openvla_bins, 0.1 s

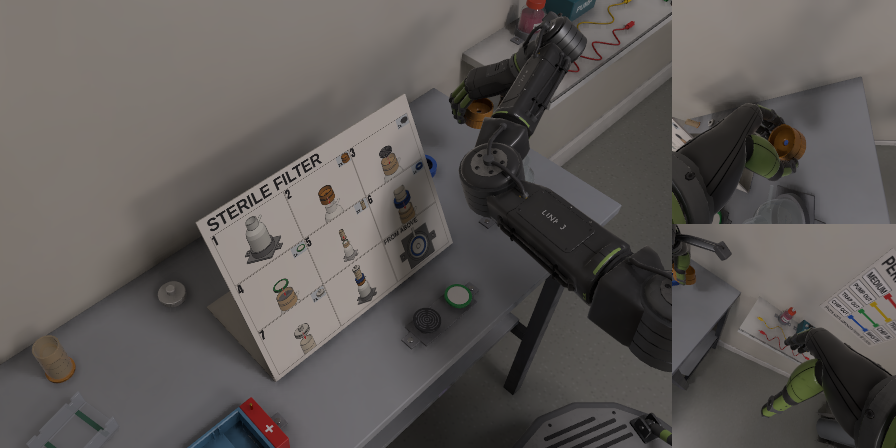R 656 -371 1201, 0 65 76, -60 -61 52, 96, tips 15 -12 123, 21 106 124, 4 106 125, -13 107 122, -28 104 102. L 278 -213 1305, 1 63 78, 96 23 -19, 47, tips 15 -19 124, 21 -82 126, 4 -80 125, -12 -76 122, -27 -78 109. Base. Camera 1792, 0 -65 -76

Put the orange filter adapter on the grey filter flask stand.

128 128 128 128 128 128 255 128 128 128 128 128 128 128 128 128 128 128 128 128 128 128 133 133 117 127 116 114 86 128 128 128 128 128 128 128 128 128 128 128 128 128 128 128 128 128 128
